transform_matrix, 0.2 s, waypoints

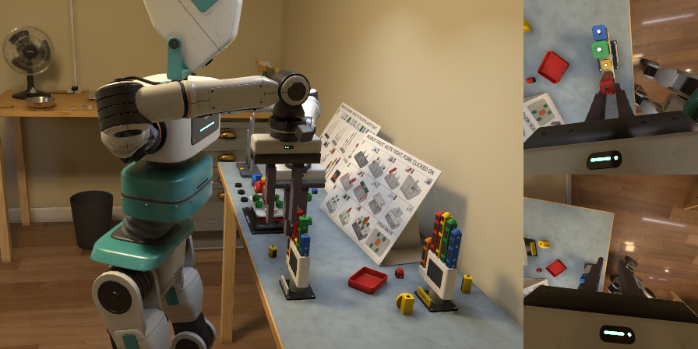R 430 -331 1119, 0 0 -100, -90 -44 0, 36. L 411 -81 981, 0 0 -100, -90 -43 0, 21. Base. Camera 640 -1334 1553, -23 92 -32, 96 26 5
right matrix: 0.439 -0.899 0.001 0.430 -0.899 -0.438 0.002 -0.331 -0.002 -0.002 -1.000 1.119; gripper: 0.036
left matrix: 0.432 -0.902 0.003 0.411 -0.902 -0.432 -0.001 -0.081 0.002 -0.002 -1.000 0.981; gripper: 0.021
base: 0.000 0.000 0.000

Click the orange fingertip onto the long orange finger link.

right matrix: 0.438 -0.899 -0.002 0.431 -0.899 -0.438 0.003 -0.331 -0.003 0.000 -1.000 1.118
left matrix: 0.438 -0.899 0.002 0.411 -0.899 -0.438 0.000 -0.081 0.001 -0.001 -1.000 0.976; gripper: 0.000
